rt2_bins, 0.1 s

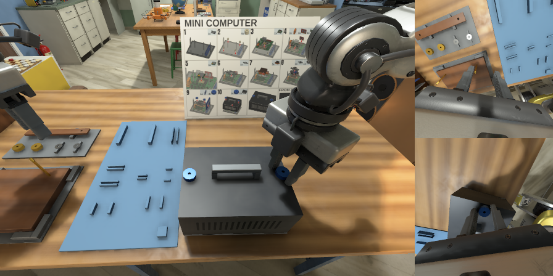R 294 -164 103, -1 0 -100, -91 -41 0, 30. L 409 300 147, 0 0 -100, -57 -82 0, 44. Base. Head -6 45. Camera 121 -8 370, 71 -7 -70, -10 -100 0

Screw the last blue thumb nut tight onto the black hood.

0 128 128 128 128 128 147 171 128 128 128 128 128 128 154 128 128 128 128 128
